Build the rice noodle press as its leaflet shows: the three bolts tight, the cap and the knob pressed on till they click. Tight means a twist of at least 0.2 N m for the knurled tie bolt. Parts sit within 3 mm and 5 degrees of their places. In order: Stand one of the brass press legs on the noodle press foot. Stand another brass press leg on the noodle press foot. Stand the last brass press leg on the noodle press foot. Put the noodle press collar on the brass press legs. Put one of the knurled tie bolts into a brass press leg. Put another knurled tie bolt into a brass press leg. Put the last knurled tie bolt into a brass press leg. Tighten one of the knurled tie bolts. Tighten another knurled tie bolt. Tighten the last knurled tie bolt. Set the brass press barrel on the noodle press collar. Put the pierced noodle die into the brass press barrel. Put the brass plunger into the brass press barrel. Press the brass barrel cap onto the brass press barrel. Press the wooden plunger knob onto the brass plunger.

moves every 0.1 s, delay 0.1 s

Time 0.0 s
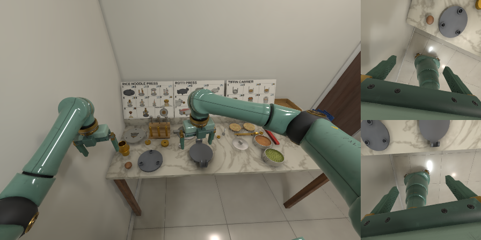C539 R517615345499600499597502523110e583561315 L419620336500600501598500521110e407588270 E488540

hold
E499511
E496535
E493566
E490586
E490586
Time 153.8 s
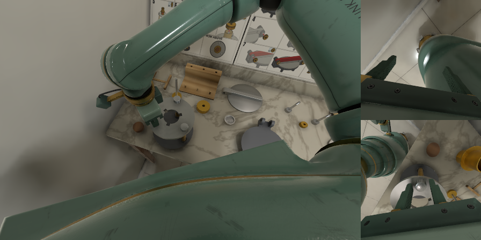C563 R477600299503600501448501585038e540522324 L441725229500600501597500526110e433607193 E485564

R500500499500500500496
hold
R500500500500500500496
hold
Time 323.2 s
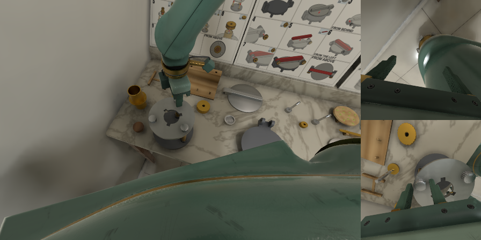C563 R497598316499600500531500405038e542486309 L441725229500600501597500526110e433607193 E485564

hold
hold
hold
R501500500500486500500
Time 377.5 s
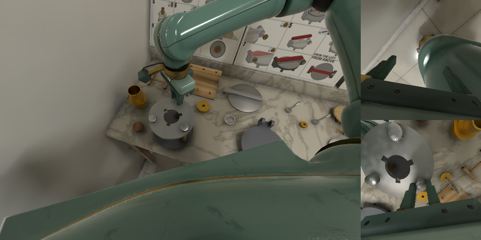C563 R496599317501600499449502586024e566523326 L441725229500600501597500526110e432607193 E485564

R500500500499541500500
R500500500499541500500
R500500500499540500500
R500500499499541500500
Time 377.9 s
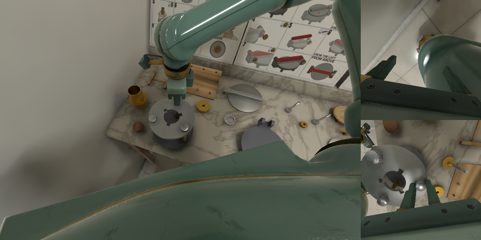C563 R496599317499600498505502600024e565518326 L441725229500600501597500526110e432607193 E485564

R500500499499540500500
R500500499499540500500
R500500499499541500500
R500500499499541500500
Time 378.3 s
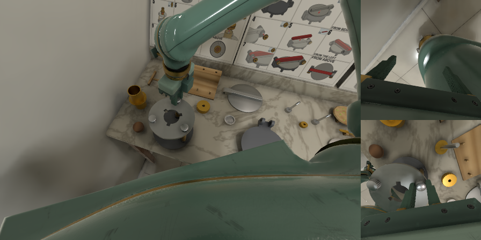C563 R497599317498600498560502580024e563513324 L441725229500600501597500526110e432607193 E485564

R500500499498540500500
R500499499498541500500
R500499500499541500500
R500500500500491500500
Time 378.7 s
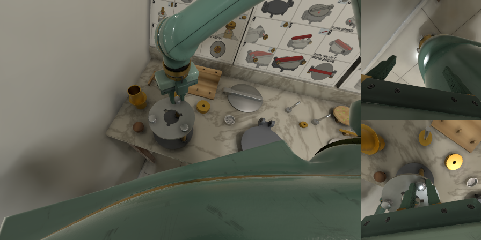C563 R497599317498600498594503534024e560507323 L441725229500600501597500526110e432607193 E485564

hold
hold
hold
hold
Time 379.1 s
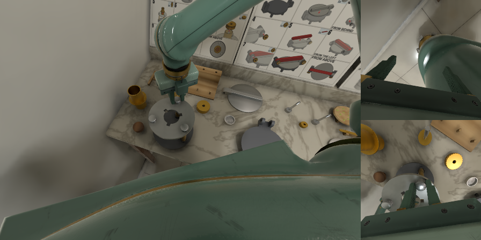C563 R497599317498600497592503540024e560508323 L441725229500600501597500526110e432607193 E485564

R500500500500500500514
hold
hold
hold
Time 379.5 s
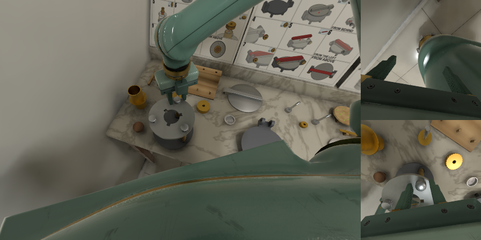C563 R497600317498600497592503540038e560508323 L441725229500600501597500526110e433607193 E485564

hold
R500499499500495500500
R500499499500474500500
R500500500501454500500
R500500501501444500500
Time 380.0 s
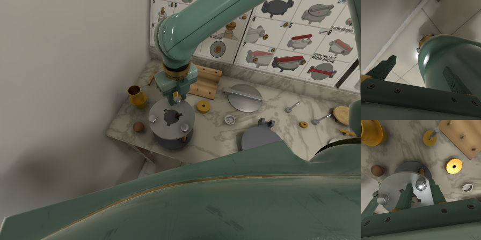C563 R497599317499600497579503561038e561510324 L441725229500600501597500526110e433607193 E485564

R501500500501442500500
R500500500501447500500
R500500500500468500500
R500500500500488500500
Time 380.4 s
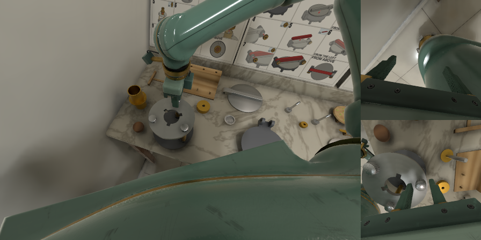C563 R497599317500600498515502599038e564517325 L441725229500600501597500526110e432607193 E485564

R500500499
hold
hold
R500499500500501500492
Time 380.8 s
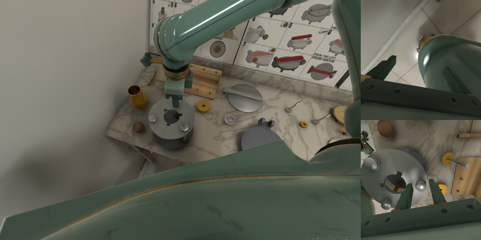C563 R497600317500600498511502599038e564518326 L441725229500600501597500526110e433607193 E485564

hold
R500500500500500500492
hold
R500500499500500500492
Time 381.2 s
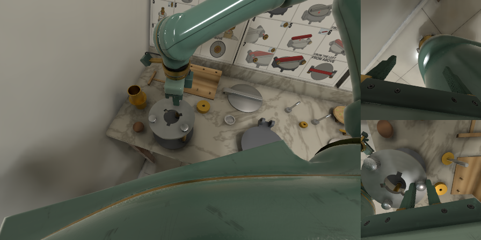C563 R497599317500600498511502599024e564518325 L441725229500600501597500526110e433607193 E485564

hold
R500500499500500500492
hold
hold
hold
hold
R500500500
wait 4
R500500500500501500500
R500500500500505500500
R500500500500509500500
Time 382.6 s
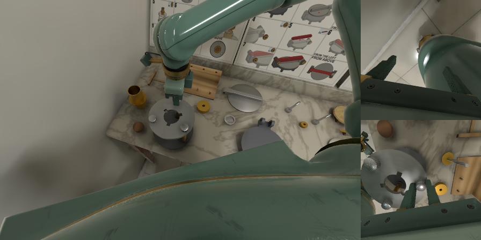C563 R497599317500600498511502599024e564518325 L441725229500600501597500526110e433607193 E485564

R500500500500510500500
R500500500500508500500
R500499500500506500500
R500499500500505500500
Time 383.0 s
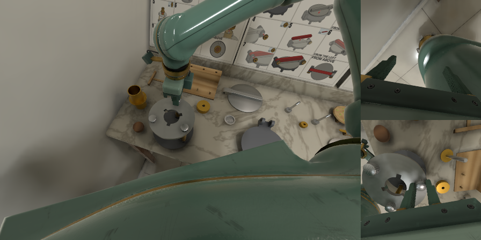C563 R497599317500600498523502597024e564516325 L441725229500600501597500526110e433607193 E485564

R500499500500504500500
R500499500500504500500
R500499500500504500500
R501500500500504500500
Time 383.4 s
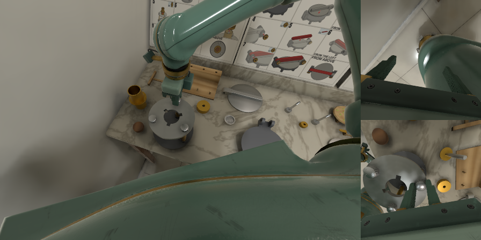C563 R497599317500600498529502596024e564516325 L441725229500600501597500526110e433607193 E485564

R501500500500505500500
R501500500500505500500
R500499500500504500500
R500499500500504500500
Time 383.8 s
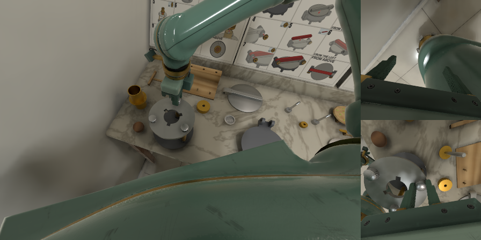C563 R497599317500600498534502594024e564516325 L441725229500600501597500526110e433607193 E485564

R500499500500504500500
R500500500500500500500
hold
hold
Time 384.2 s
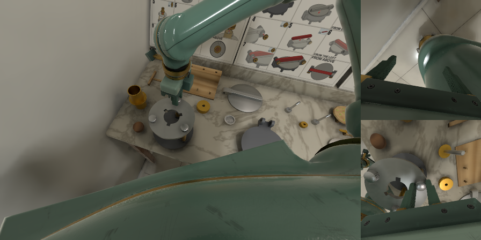C563 R497599317500600498536502593024e564515325 L441725229500600501597500526110e433607193 E485564

hold
hold
R500500500500500500515
R500500500500500500514
hold
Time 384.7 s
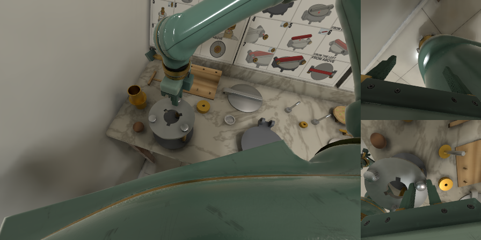C563 R497599317500600498536502593039e564515325 L441725229500600501597500526110e433607193 E485564

hold
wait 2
R500499499500497500500
R500499499500485500500
R500500500500476500500
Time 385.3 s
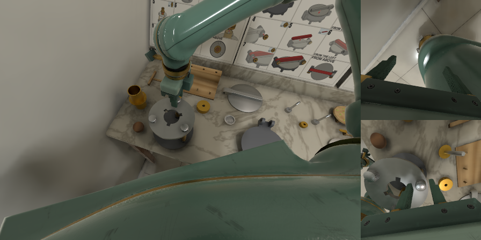C563 R497599317500600498532502595038e564516325 L441725229500600501597500526110e433607193 E485564

R501500500500482500500
hold
hold
R500500500
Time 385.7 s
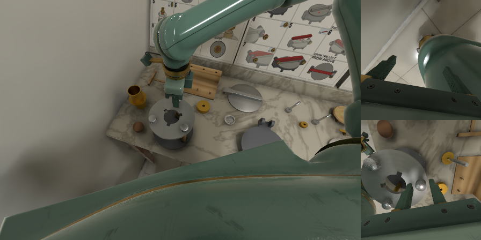C563 R497599317500600498512502599038e564518325 L441725229500600501597500526110e433607193 E485564

hold
hold
R500499500501500500462
hold
R500500500500500500500
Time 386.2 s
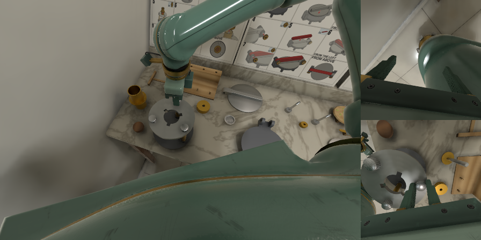C563 R497599317500600498512502599024e564518325 L441725229500600501597500526110e433607193 E485564

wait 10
R500499500500501500500
R500499500500505500500
R500499500500509500500
R500499500500511500500
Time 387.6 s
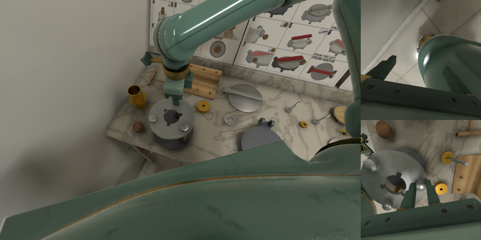C563 R497599317500600498516502599024e564517325 L441725229500600501597500526110e433607193 E485564

R500500500500509500500
R500500500500506500500
R500500500500504500500
R500499500500504500500
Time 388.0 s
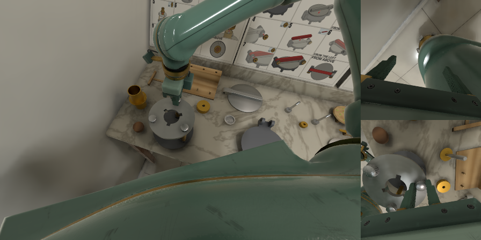C563 R497599317500600498526502597024e564516325 L441725229500600501597500526110e433607193 E485564

R500499500500506500500
R500499500500509500500
R501499500500511500500
R501500500500510500500
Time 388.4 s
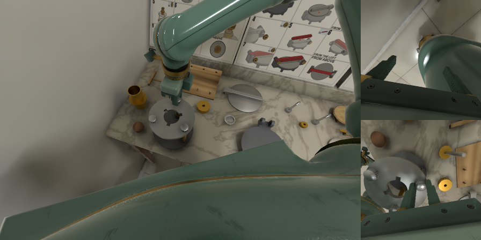C563 R497599317500600498535502594024e563516325 L441725229500600501597500526110e433607193 E485564

R500500500500507500500
R500500500500505500500
R500500500500505500500
R500500500500499500500
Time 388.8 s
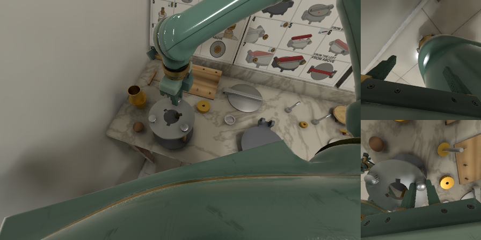C563 R497599317500600498543502590024e563515325 L441725229500600501597500526110e433607193 E485564

hold
hold
hold
hold
R500500500500500500515
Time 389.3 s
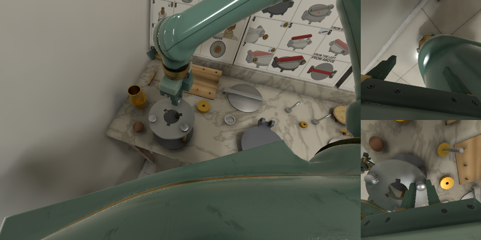C563 R497599317500600498542502591024e563515325 L441725229500600501597500526110e433607193 E485564

R500500500500500500514
hold
hold
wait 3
R500499499500500500462
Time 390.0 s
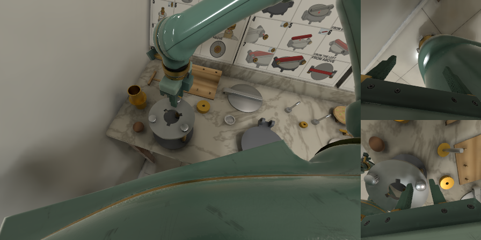C563 R497600317500600498542502591038e563515325 L441725229500600501597500526110e433607193 E485564

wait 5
R500500500
hold
R500500500500501500500
hold
R500500500500502500500
hold
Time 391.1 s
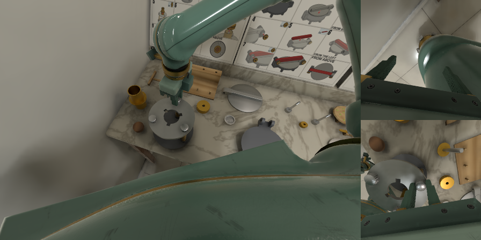C563 R497599317500600498542502591024e563515325 L441725229500600501597500526110e433607193 E485564

R500500500500502500500
hold
R500500500500502500500
hold
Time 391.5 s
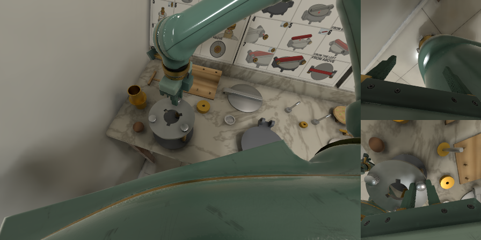C563 R497599317500600498543502590024e563515325 L441725229500600501597500526110e433607193 E485564

hold
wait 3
R500500500500502500500
hold
hold
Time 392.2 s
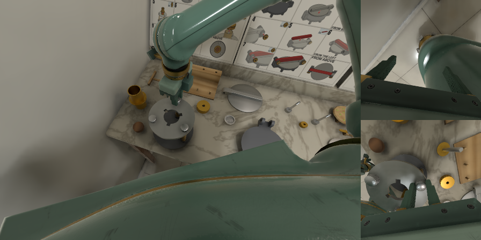C563 R497599317500600498544502590024e563515325 L441725229500600501597500526110e433607193 E485564

hold
R501500500500502500500
hold
R500500500500502500500
R500500500500502500500
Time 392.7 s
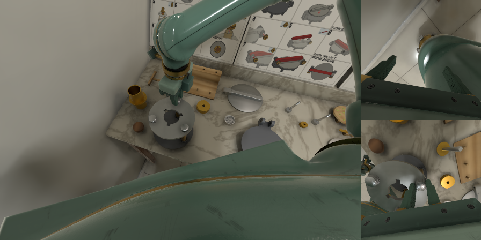C563 R497599317500600498545502589024e563514325 L441725229500600501597500526110e433607193 E485564

R500500500500502500500
R500500500500500500500
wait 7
R500500500500501500500
hold
hold
hold
R500500500500502500500
hold
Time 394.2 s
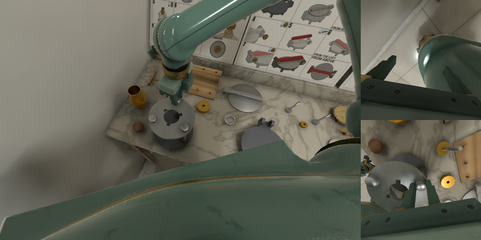C563 R497599317500600498546502589024e563514325 L441725229500600501597500526110e433607193 E485564

hold
hold
hold
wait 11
R500500500500501500521
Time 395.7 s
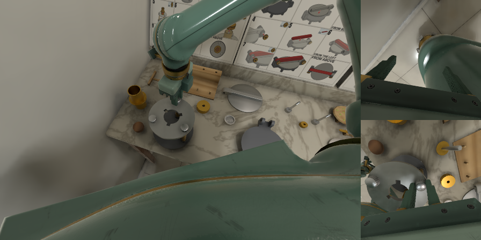C563 R497599317500600498547502588024e563514325 L441725229500600501597500526110e433607193 E485564

hold
hold
hold
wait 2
R500496500500500500527
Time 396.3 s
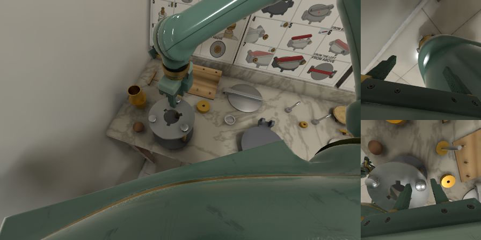C563 R497600317500600498548502588045e563514325 L441725229500600501597500526110e433607193 E485564

R500491500
R497485500
R493483502500499500500
R483487506
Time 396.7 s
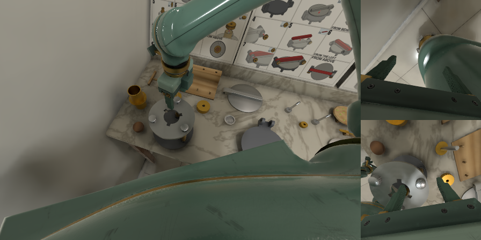C563 R496596318500600498548502588072e563512324 L441725229500600501597500526110e432607193 E485564

R474494510500499500500
R469498512
R468499513
R469499512500499500500
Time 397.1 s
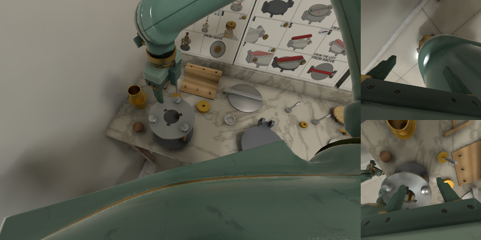C563 R487593321500600498547502588072e555512324 L441725229500600501597500526110e433607193 E485564

R468500512
R468499512
R468499512501499501500
R469498512
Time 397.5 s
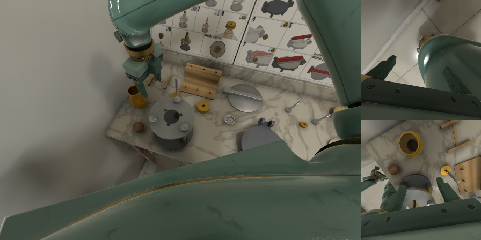C563 R474593326501600497546502589072e542515323 L441725229500600501597500526110e433607193 E485564

R470499512
R471503512
R473509511
R481519509501499500500
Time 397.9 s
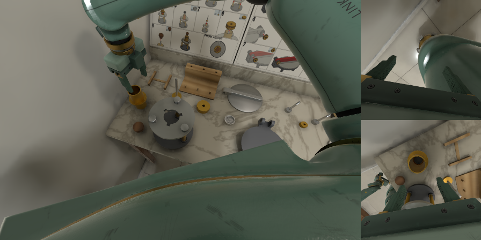C563 R461593331500600497545502589072e531519321 L441725229500600501597500526110e433607193 E485564

R489528506
R495533503501499501500
R497534500
R499530500
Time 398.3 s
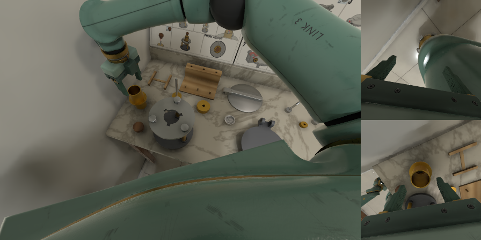C563 R455605334500600498544502590072e523531318 L441725229500600501597500526110e433607193 E485564

R500524500500499500500
R500517500
R500512500
R500506500
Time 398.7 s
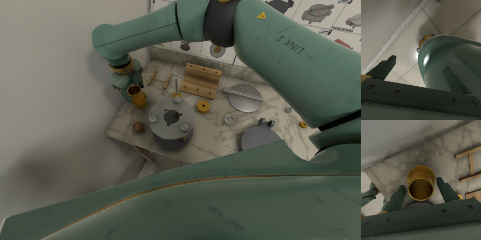C563 R455614334500600498543502590072e522535318 L441725229500600501597500526110e433607193 E485564

hold
hold
R501499500500500500492
hold
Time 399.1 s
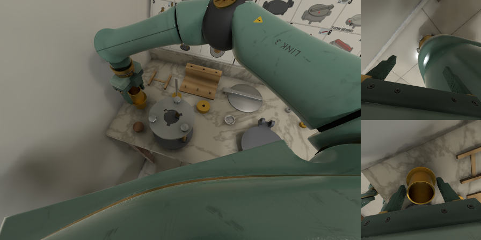C563 R455615334500600498543502590072e522537318 L441725229500600501597500526110e433607193 E485564

hold
R500500500501500500494
hold
hold
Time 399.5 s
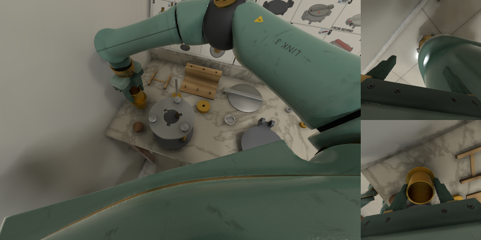C563 R455615334500600498543501590058e522537318 L441725229500600501597500526110e433607193 E485564

R500499499
R500499499500500500492
hold
R500499500500500500492
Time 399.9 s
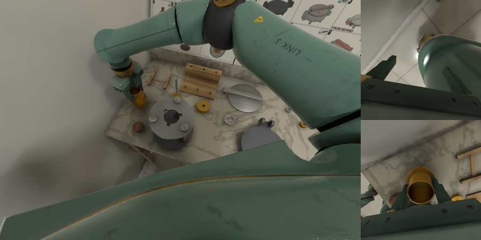C563 R455615334500600498543501590051e522536318 L441725229500600501597500526110e433607193 E485564

hold
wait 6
R500494500
R500489499500499500500e501489500
R500481499500498500500
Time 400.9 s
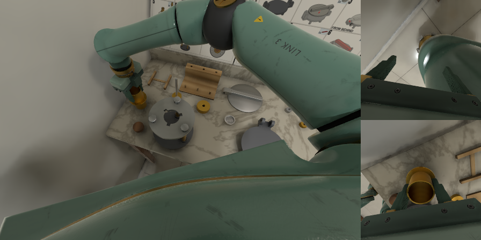C563 R455615334501600498543501590051e522536318 L441725229500600501597500526110e433607193 E485564

R500474499500498500500
R500467501500497500500
R500463501500496500500
R500462500500496500500
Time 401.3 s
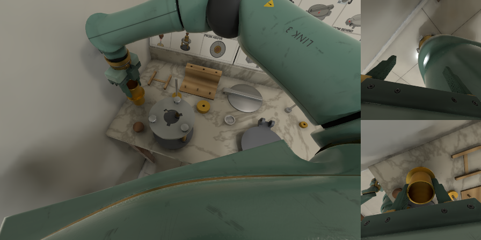C563 R455603334501600498539501592051e523527318 L441726229500600501597500526110e433607193 E485564

R500460499500496500500
R501460499500496500500
R502462498500497500500
R508465492500497500500
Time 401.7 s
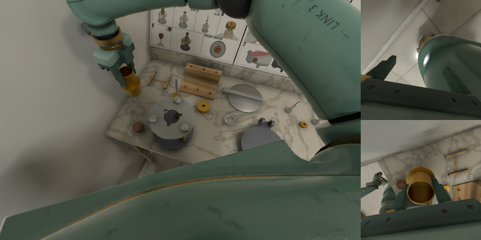C563 R455589334501600498535501594051e525521318 L441726229500600501597500526110e433607193 E485564

R516470486500496500500
R523479481500496500500e527478504
R527488478499496500500e529480504
R529495476499496500500
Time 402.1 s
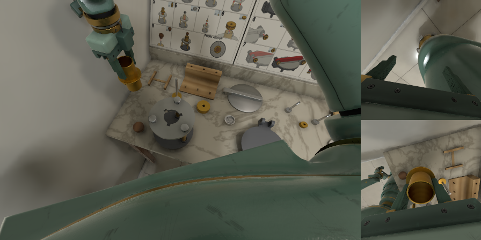C563 R462577328500600499529501596051e535510320 L441726229500600501597500526110e433607193 E485564

R529498475499496500500
R529499474500496500500
R529500474500497499500
R530499474499497499500
